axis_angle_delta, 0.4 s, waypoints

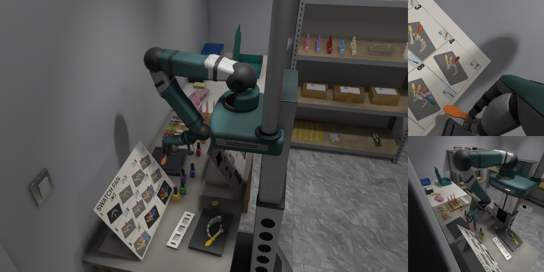R 396 -24 183, 33 -6 -94, 94 -7 34, 0, tips 16 37 124, 16 57 125, 7 45 63. Base. Camera -74 1110 1193, 20 -77 -60, -97 -23 -3

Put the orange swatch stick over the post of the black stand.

position: -3.0 11.2 0.4; rotation: 0.46 0.07 0.89 16.0; thumb: 0.1 0.6 -0.2; index: 0.1 -0.7 -0.2; middle: 0.0 -0.1 0.1
base: 0.0 0.0 0.0
